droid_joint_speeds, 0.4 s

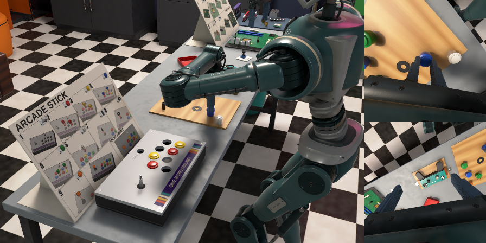R joints -23 134 45 117 131 -83 51, 353 -222 1147, 0 0 -100, 0 100 0, 110. L joints 73 35 -86 119 -105 92 -56, 362 97 897, 0 0 -100, -67 74 0, 23. Torso joints 402. Base. Camera -300 1214 1629, 49 -69 -53, -81 -58 1

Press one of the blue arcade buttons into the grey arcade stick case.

[0.00, 0.00, 0.00, 0.00, 0.00, 0.00, 0.00, 0.00, 0.21, 0.13, 0.21, 0.13, 0.32, 0.19, -0.02, 1.00, 0.000, 0.000, 0.000, 0.000]
